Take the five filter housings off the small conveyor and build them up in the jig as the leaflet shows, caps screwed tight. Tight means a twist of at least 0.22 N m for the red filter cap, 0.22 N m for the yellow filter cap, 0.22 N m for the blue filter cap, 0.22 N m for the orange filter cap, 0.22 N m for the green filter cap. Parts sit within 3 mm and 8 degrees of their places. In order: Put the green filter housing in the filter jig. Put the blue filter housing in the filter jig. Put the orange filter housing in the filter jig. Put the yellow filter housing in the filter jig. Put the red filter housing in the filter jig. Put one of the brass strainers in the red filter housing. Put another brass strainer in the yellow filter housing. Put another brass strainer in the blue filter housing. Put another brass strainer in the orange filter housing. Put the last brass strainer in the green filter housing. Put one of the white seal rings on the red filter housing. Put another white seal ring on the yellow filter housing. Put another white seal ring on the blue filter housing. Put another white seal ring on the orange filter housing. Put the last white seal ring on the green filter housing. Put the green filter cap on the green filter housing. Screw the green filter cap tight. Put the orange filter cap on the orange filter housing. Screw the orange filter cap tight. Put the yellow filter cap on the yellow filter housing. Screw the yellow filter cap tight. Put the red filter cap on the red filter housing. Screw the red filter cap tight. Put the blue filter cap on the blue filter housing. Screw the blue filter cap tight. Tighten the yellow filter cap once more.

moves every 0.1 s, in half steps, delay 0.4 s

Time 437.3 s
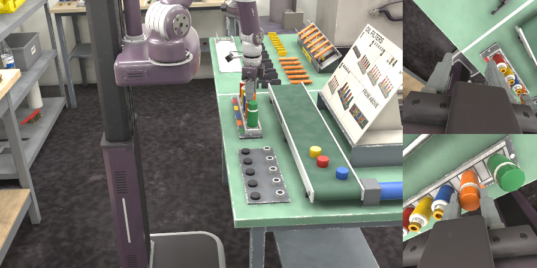C529 R536677645500600500449500414033e516556625 L527645731500600500568500427057e502527707

R499504496498622498500
R498504498498614498500
R499504496498574500500
R499504496500528500500
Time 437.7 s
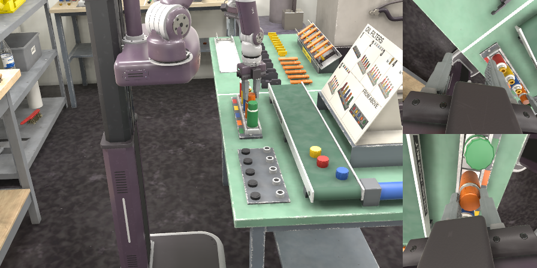C529 R536677645500600500401500485033e516556625 L527645731500600500568500427057e502527707

hold
hold
R499504496500500500516
hold
